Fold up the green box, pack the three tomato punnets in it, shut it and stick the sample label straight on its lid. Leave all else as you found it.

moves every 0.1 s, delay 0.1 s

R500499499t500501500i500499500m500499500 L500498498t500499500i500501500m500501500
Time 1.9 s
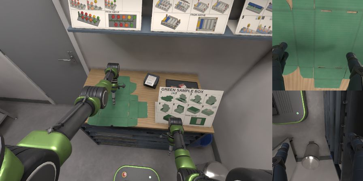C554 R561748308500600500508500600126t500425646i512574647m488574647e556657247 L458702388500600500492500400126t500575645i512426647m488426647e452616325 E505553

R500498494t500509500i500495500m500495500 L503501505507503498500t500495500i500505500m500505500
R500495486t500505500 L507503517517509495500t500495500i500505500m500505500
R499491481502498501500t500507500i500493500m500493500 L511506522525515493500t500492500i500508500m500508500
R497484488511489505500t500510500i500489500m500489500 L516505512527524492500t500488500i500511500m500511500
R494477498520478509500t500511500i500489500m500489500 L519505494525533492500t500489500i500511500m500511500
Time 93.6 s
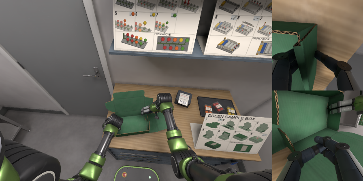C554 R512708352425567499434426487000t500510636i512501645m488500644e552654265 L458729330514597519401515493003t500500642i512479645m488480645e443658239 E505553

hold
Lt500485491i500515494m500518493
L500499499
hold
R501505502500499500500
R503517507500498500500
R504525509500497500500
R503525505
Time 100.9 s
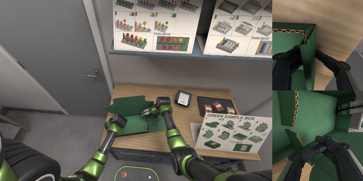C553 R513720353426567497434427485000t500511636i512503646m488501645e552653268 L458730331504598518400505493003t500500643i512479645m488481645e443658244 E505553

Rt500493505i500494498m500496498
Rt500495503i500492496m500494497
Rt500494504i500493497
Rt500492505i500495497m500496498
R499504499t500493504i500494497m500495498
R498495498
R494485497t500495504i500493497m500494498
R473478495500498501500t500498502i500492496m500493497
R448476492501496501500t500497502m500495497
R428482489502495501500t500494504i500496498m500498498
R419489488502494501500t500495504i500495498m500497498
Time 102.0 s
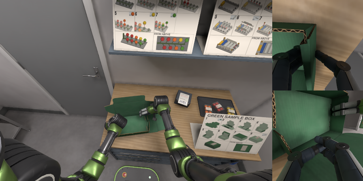C554 R508715352426567496434426484000t500510637i512501645m488500645e550654266 L458730331504598517400505493003t500500643i512479644m488481645e443658243 E505553

R417495488502494501500t500498502i500493496m500495497 L499505499502500500500
R417500487502494501500i500493496 L499504499505500501500
R417504488502494501500t500497503i500494497m500495498 L499505499507500501500
R420509488502494501500t500498502i500493496m500495497 L499505499506500501500
R441516491 L499505499504500501500
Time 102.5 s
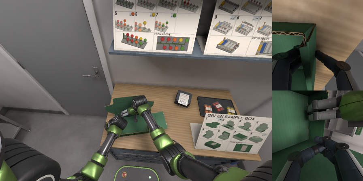C553 R471712346426567491437426476000t500510637i512501645m488500644e539651270 L458730331503597522400505493003t500500643i512479644m488481645e442658241 E505553

R468522495t500497503i500494497m500496498
R491523498t500498502m500495497
R501521500501500500500 L500506500
R505519499t500494504i500494497m500496498 L500508500500500501500
R506520499t500493505m500494498 L500509500500500502500
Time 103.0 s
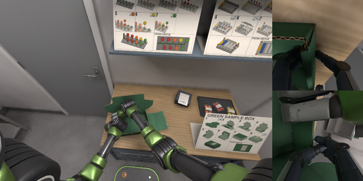C553 R456718345426566490438426472000t500512636i512503646m488502645e532648276 L458730331503597526400505494003t500501643i512480644m488481645e442658240 E505553

R505520499t500493505i500491496m500493497 L499510500499500503500
Rt500492505i500491496 L499511500499500503500
Rt500489507i500492497m500493498
Rt500490506i500491496m500492497 L499510500t500482488i500514496m500515495
hold
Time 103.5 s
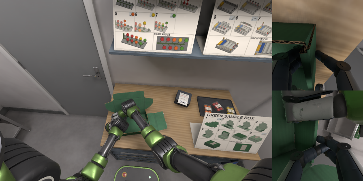C553 R457719346426566491438427471000t500515634i512505646m488504646e532648277 L458731332500596526400502493003t500501643i512480644m488481645e442658243 E505553

hold
Rt500491506i500489496m500490496
Rt500492506
hold
Rt500489507i500491497m500492497
Rt500485508i500494498m500495498
Rt500485509i500494498m500496499
Rt500486508m500494498
Rt500488507i500491496m500492497
Rt500487508i500492497m500493498
Rt500488507i500491497m500492497
Ri500491497 L500507500t500491495i500507498m500508498
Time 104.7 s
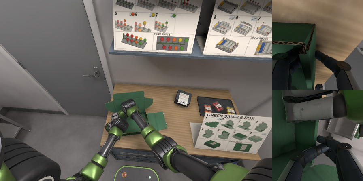C553 R457719346426567491438427471000t500516634i512506646m488505646e532648277 L458731332500596526400502493003t500500642i512479644m488480645e442658243 E505553

R501516498i500492497m500493497 L501504499t500501500i500501500m500501500
R500516498 L502502499t500501500i500499500m500499500
Ri500491496m500492497 L504500500t500502500i500497500m500497500
R499516498t500489507i500490496m500491497 L505497501t500500499i500499500m500499500
Rt500490506i500489496m500490496 L504496502t500500499i500498500m500498500
R500509497 L503496502t500517500i500488501m500489501
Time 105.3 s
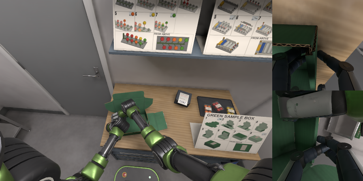C553 R456719346426567491438427472000t500516634i512506646m488505646e532648276 L459731331499597526400501493012t500506644i512477644m488478645e442658242 E505553

R500496497i500490496m500491496 Lt500530500i500479502m500479501
R501484498 Lt500533500i500482502m500483501
R504474499m500493497 Lt500518501i500491501m500492501
R506471499t500497503i500492496m500493497 Lt500505501i500500501m500500501
R506480497t500498502i500492496m500493497 Li500504500m500504500
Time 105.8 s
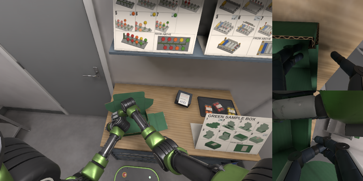C554 R458713344426567490438427472000t500510637i512501645m488500644e533648272 L461730330500597525400501494062t500538645i512458647m488460647e443658240 E505553

Rt500497503i500493497m500495498 Li500506500
Rt500495504i500495498m500497498
Rt500494504i500496498m500498498
Rt500492505i500498498m500499499 Li500501500
Rt500493505i500497498m500498499
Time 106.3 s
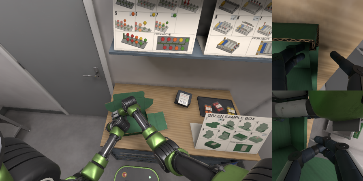C554 R458710344426566490438427472000t500510637i512501645m488500645e534649272 L461730330500597525400501494056t500537645i512464647m488464646e442658241 E505553

R501500499t500496503i500494497m500495498
Rt500497503i500493497m500494497
Rt500496503i500494497m500496497
Rt500494504i500496498m500497498
hold
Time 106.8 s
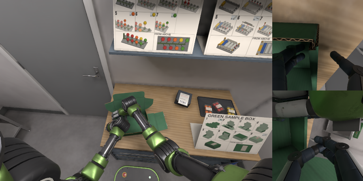C554 R458710344426566490438427472000t500510637i512501645m488500645e534649272 L461730330500597525400501493056t500537645i512464647m488464646e442658241 E505553

Rt500496503i500495497m500496498
Ri500494497m500495498
hold
Ri500495497m500496498 Lt500499500i500501500
R512493498499502500500t500494504i500497498m500498498 L502499498500498499500t500491500i500509500m500509500
R530483497498505500500t500489506i500500499m500501500 L503498497499495498500t500488500i500512500m500512500
R546476495497508500500t500479508i500510501m500511501 L503498498498495497500t500488500i500512500m500512500
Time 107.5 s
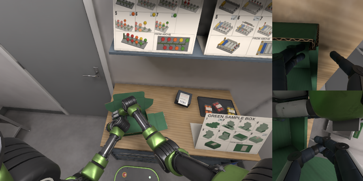C554 R459710344426566490438427473000t500510637i512501645m488500645e535649271 L461730330500597525400502493052t500535645i512466647m488466647e442658241 E505553

R555474490496509500500t500476508i500514501m500515502 L502499498498497497500t500491500i500509500m500508500
R558477485496510500500t500478509i500512502m500512502 L502499499t500495500m500505500
R559480481496510500500t500475510i500514503m500514503 L501499499499500499500t500495500i500506500m500505500
R558485477496509500500t500478508i500511502m500513502 L497499500499502499500t500495500i500506500m500505500
R558488475496509500500t500485502i500510501m500511501 L492500500498504498500t500495500i500506500m500505500
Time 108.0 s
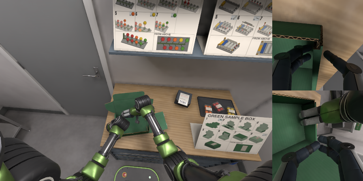C554 R481700340425566497435426485002t500492643i512512646m488511646e546655260 L461729330502597523401505489025t500521645i512479647m488479647e442658241 E505553

R557493472496509499500t500492500 L486500501498507498500t500495500i500506500m500505500
R556497469496510499500t500491500i500508500m500509500 L482500501499510499500t500495500i500503500m500505500
R552505465495510500500i500507500m500507500 L480499502500511499500t500495500i500500499m500505500
R546513461495509500500t500487500i500513500m500513500 L480500502501511500500t500495500m500505500
R534515467496507500500t500484500i500516500m500516500 L482500502501510500500t500495500m500505500
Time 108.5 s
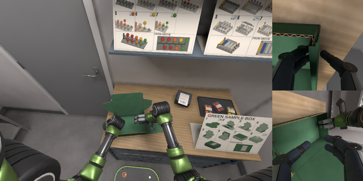C554 R505697329426567504433426499032t500475645i512524647m488524647e554658243 L456729330507598520400507499011t500513645i512485647m488486647e442657239 E505553

R519510479 L485500501500508501500t500498500i500502500m500499500
L490499500500505500500t500514500i500494500m500490499
Li500496500
L498487501499501498500t500511499i500496500m500493499
L499470500495501495500t500510500i500490500m500490500
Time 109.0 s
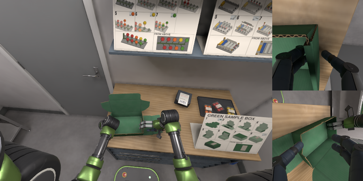C553 R514701321426567506434425506063t500459645i512539647m488539647e556658234 L450729332509598520401507510018t500517646i512482647m488483647e442657237 E505553

L499453500492502491500t500511500i500487500m500488500
L498444499491502487500t500506500i500493500m500494500
L511451503490502486500t500499500i500499500m500501500
L530468507490501487500t500499500i500501500m500501500
L546490511490501488500t500495500i500505500m500504500
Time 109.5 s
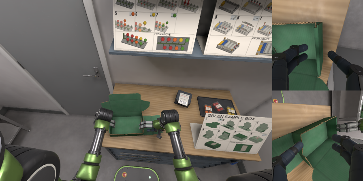C554 R514701321426567506433426506063t500459645i512539647m488540647e556658233 L451712332522597510403521510043t500531645i512471647m488471646e444657239 E505553

R500500500 L552510512490501489500t500494500i500506500m500505500
L548527509490500489500t500488500i500512500m500511500
L541540506490500490500t500491500i500508500m500508500
L530549502490500490500t500495500m500505500
L520555501490500489500t500495500i500505500m500505500
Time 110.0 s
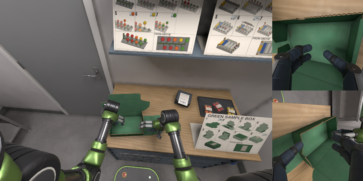C554 R514701321426567506433426506063t500459645i512539647m488540647e556658233 L470716336538592495408538507022t500520646i512481647m488480646e446658252 E505553

L511551499493500491500t500495500i500505500
L504541499t500495500i500505500m500505500
L501526499499499498500t500495500i500505500m500505500
L500516497t500501503i500505500m500505500
Lt500505505i500505500m500505500
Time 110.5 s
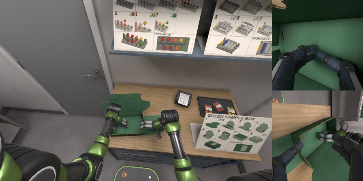C554 R514701321426567506433426506063t500459645i512539647m488540647e556658233 L476734337548587487413548503000t500502640i512487647m488486646e448657261 E505553

Lt500506506i500505500
Lt500505505i500506500
Lt500506505m500506500
hold
Lm500507499
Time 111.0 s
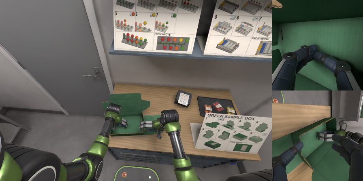C553 R514701321426567506433426506063t500459645i512539647m488540647e556658234 L476735338549586488413550503000t500499642i512491648m488487647e448657262 E505553

R501500502 Lm500507499
hold
Lm500508499
hold
hold
R503514510500497500500 Lt500501501i500508497m500508497
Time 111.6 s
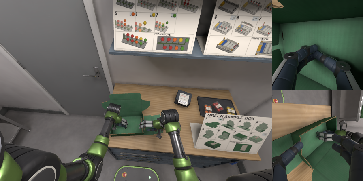C553 R514701322426567506433426506063t500459645i512539647m488540647e556658235 L476734338549586488413550503000t500499642i512492648m488488648e448657262 E505553

R505529519500493500500 Lt500492496i500515493m500515494
R508540526500491500500 Lt500484490i500522488m500522489
R505541527500490499500 Li500522489
R492532525500491498500
R476521521501489496500
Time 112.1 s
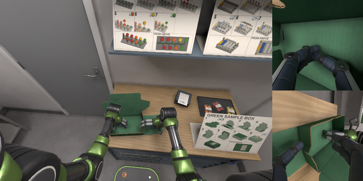C553 R515714329425567498433425499064t500459645i512539647m488540647e554658244 L476734337549586488413550503000t500495640i512495646m488491645e447657262 E505553

R463510511501480495500 Li500519491
R458504500502468494500
R459502488502460494500
R463501478502457494500
R471501472503460495500
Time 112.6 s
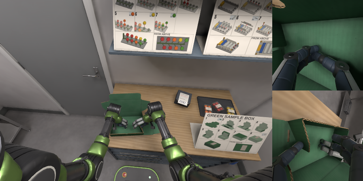C553 R501718330437572472434431470064t500459645i512539647m488540647e550656258 L476734337549586487413550503000t500495640i512495646m488491645e448657262 E505553

R479500471503465496500
R487500474502472497500t500501500
R493500482501481498500 Lt500492495i500517493m500516494
R500497501500501500500 Lt500495497i500514494m500513495
R507493520498521503500 Lt500499500i500511496m500510497
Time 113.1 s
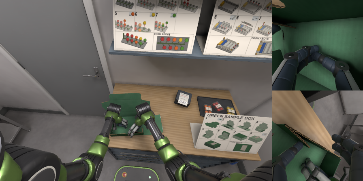C553 R495718319458576451450435442064t500458645i512539647m488540647e546655259 L476734338549586487413550503000t500495640i512494646m488491646e448657262 E505553

R519482532497538505500 Lt500503502i500508498m500507499
R531473534496544505500t500499500i500503500m500503500 Lt500505503i500506499m500505499
R546473526497534504500 Li500506498
R557478517498521504500t500496500i500504500m500504500
R564484511499512505500t500494500i500506500m500505500
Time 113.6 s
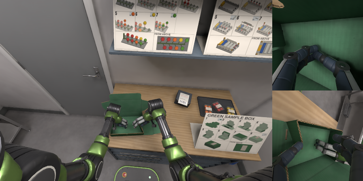C553 R506710331435572474433430473067t500458645i512542647m488542647e550656258 L476734337549586487413550503000t500498642i512493647m488489646e448657262 E505553

R566488508498511506500t500496500i500504500m500503500 Lt500502501
R567490507498512507500t500492500i500508500m500508500 Lt500501501i500507498m500507499
R568492507498513508500t500496500i500504500m500504500 Lt500501500i500508497m500508498
R568495507498513508500t500491500i500509500m500510500 Lt500499500i500509497
R564501507498512508500t500496500i500504500m500504500 Lm500509498
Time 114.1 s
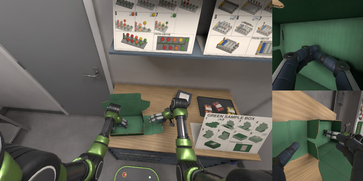C553 R534704335424564486438423487083t500449646i512549647m488549647e556657255 L476734337549586487413550503000t500497641i512493647m488489646e448657262 E505553

R545521505498511507500t500490500i500510500m500510500 Lt500499499i500510496m500510497
R523541503499510506500t500496500i500504500m500504500 Lt500498499
R503550501t500497500i500503500m500503500 Li500511496m500511497
R491545500500504502500 Lt500497499i500511496m500511497
R481530499500502502500 Lt500496498i500512495m500512496
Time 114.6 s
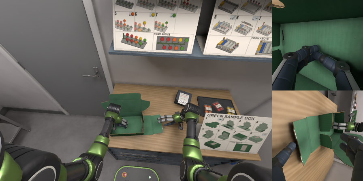C553 R548717337417556496444417497099t500441646i512557647m488557647e560656257 L476734337549586487413550503000t500497641i512494646m488490646e447657262 E505553

R474515499500501503500 Li500513495
R470505499500500506500 Lt500495497m500513496
R468500499500500508500 Li500514495
R464499498500500507500 Lt500494496i500514494m500514495
R463497499t500502500i500499500m500498500 Li500515494m500515495
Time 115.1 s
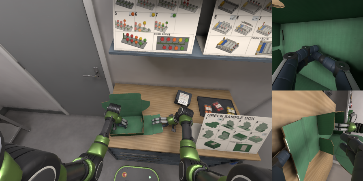C553 R537722336413549496451413498099t500441646i512557647m488557647e559656257 L476734337549586487413550503000t500496641i512494646m488490646e447657262 E505553

R469492499t500504500 Lt500493496
R478485500500500501500t500510501i500494501m500493501 Li500516493m500516494
R484477500499500505500t500515501i500490501m500490501 Lt500492495i500517493
R485472500499500511500t500512501i500493500m500493500 Lt500491494m500517493
R482472499499500517500t500496500i500503499m500504499 Li500518492
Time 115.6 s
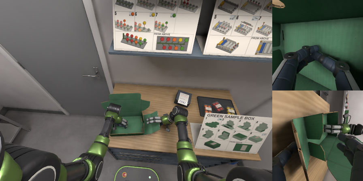C553 R527717336411546496454411498088t500447646i512552648m488552648e557657254 L476734337549586487413550503000t500495640i512494646m488490646e447657262 E505553

R480476499499500521500t500490499 Lt500490494m500518493
R481485500499500524500t500490498i500506499 Li500519491
R483495500499500525500t500495499 Lt500489493m500519492
R486503500499500525500 Li500520491
R488507500499500523500m500501500 Lt500488493m500520492
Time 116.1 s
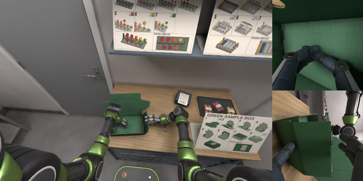C553 R518708335401515496485401499099t500439645i512556647m488555647e557656256 L476734338549586487413550503000t500495640i512495646m488491645e447657262 E505553

R492507501499500515500t500502501
R495504501
Rt500502500 Lt500489492
R497501500500500501500t500502500
hold
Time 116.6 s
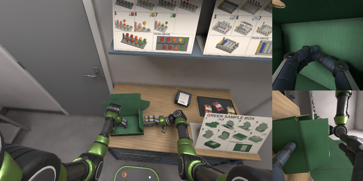C553 R516710335400498495502400500098t500441645i512556647m488556647e559655262 L476734337549586487413550503000t500494640i512495646m488491645e447657262 E505553

Rt500502501
Rt500503501
R497502500t500507501i500495500m500495500
R496505501t500506500
R495508501500501498500t500512500i500488500m500488500
R493509501500501494500t500513500i500488500m500489500
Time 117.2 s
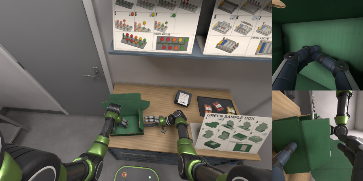C553 R516711335400498495502400500090t500445645i512552647m488552647e559655262 L476734337549586487413550503000t500494640i512495646m488491645e447657262 E505553

R490508500501500484500t500513500i500489500m500489500
R485504500501499471500t500505500i500497500m500497500
R481502499502500461500t500512500i500492500m500492500
R480501499502500455500t500520497i500485498m500485498
R482502500502501455500t500520497i500484498m500484498
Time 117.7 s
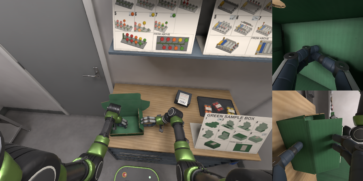C553 R512714335406533495467406499062t500459645i512538647m488539647e556657256 L476734337549586487413550503000t500494640i512495646m488491645e447657262 E505553

R483503501502501458500t500517497m500488498
R484504502503501462500t500511499i500493499m500492499
R486505502503500466500t500503501i500499501m500499501
R487507501504500469500t500501501i500501501m500501501
R488510500507501472500t500498501i500504501m500504501
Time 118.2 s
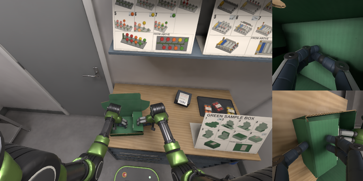C553 R508717335440580498420440497038t500471644i512526645m488526645e551657253 L476734338549586488413550503000t500494640i512495646m488492645e447657262 E505553

R489515500508501472500t500497501i500505501m500505501
R491519500507501472500t500498501i500505501m500505501
R493520501504501474500t500503500i500498500m500498500
R496519501503501477500t500507499i500494499m500494499
R500518501502501481500i500492499
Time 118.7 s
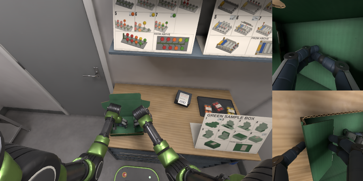C553 R506723335475597505403476494048t500466645i512532646m488530646e546656256 L476734338549586488413550503000t500494640i512495646m488491646e447657262 E505553

R502518502501501483500i500495500m500496500
R503514502501501487500t500507499i500497500
R504511502501501490500t500507499i500497500m500497500
R506508501501501494500t500507499i500495499m500495499
R507505501500501495500t500506499i500494499m500494499 Lt500491494i500518491m500518492
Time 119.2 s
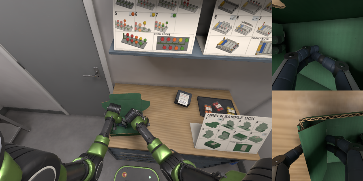C553 R508729335496600507400496495034t500474644i512525645m488525646e541654261 L476734338549586488414550503000t500494640i512495646m488491646e448657262 E505553

R506504501500500496500t500505499i500493499m500493499 Lt500494496i500515493m500514494
Rt500505500i500491499m500492499 Lt500498499i500512495m500511496
R505501501501500502500i500491499m500491499 Lt500502501i500509497m500508498
R507500501503500508500t500504500i500490498m500490498 Lt500505503i500506498m500506499
R509499500504499514500t500506498i500488497m500489497 Lt500505503i500506499m500505499
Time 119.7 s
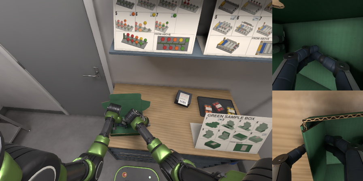C553 R510730335497600507400498495026t500480644i512523646m488522646e541654261 L476734338549586487414550503000t500496640i512493646m488490646e448657262 E505553

R509499500503499518500t500507498i500487496m500487496 Li500506498
R508499500502499516500i500485496m500486496
R506499500502499510500t500506499m500486496
Ri500485495m500486495
R504499500t500505498i500484494m500485495
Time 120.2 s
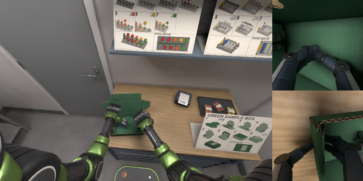C553 R511730335478597511403478493020t500484643i512521646m488520647e547657254 L476734337549586487414550503000t500497642i512493647m488489646e448657262 E505553

Rt500506498
Rt500507498i500483494
Rt500507497m500485494
Rt500510497i500481493m500482494
Rt500511496i500480492m500482493
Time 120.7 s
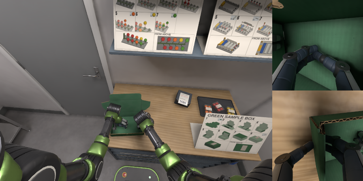C553 R512730335477597511403478493018t500485643i512519646m488519646e548657253 L476735337549586487414550503000t500497642i512492647m488489646e448657262 E505553

Rt500511496i500480492m500482493 Lm500507499
Rt500512496m500482493
Ri500481492
Rt500512495i500480491m500482492
Rt500513494m500481491
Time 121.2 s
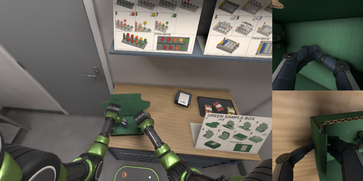C553 R512730334477597511403478493013t500486642i512517646m488516646e548657253 L476734337549586487414550503000t500497642i512493647m488489646e448657262 E505553

hold
hold
hold
R501498500502500496500
R501499500504500491500i500480491
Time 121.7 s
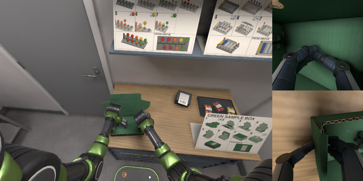C553 R512731334478597511403478493011t500487642i512516646m488515646e548657253 L476734337549586487414550503000t500498642i512493647m488489646e448657262 E505553

R500500499506500487500
R500502499507500486500t500514495i500479491m500481492
R500502499507499488500
R501503500506499492500
R501502500504499495500t500515494
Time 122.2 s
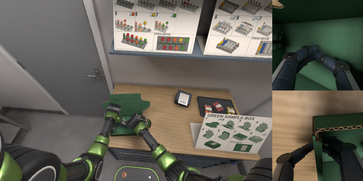C553 R512731335494598519400496492005t500488642i512511644m488510645e546656254 L476735337549586488413550503000t500498642i512493647m488489646e448657262 E505553

R501502500
Lt500502501i500507498m500507498
Lt500501501i500508498m500508498
Lt500501500i500509497
Lt500499500m500509498
R501502500501500501500 L501505500499496502500i500510497
R501502500504500502500 L503496505499490502500t500498499i500510496m500510497
